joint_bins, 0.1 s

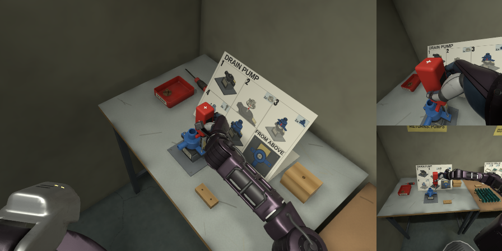R joints 79 31 -76 107 34 -54 120, 579 61 245, 23 79 -57, 97 -25 5, 37, tips 18 15 106, 17 65 106, 3 64 106, -11 63 102, -23 84 88. Torso joints 679. Base. Camera 85 -197 891, 54 35 -77, 54 -84 0

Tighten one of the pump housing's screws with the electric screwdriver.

127 128 128 127 128 129 128 69 128 128 128 128 128 128 128 128 128 128 128 128 128 128 128 128 128 128 128
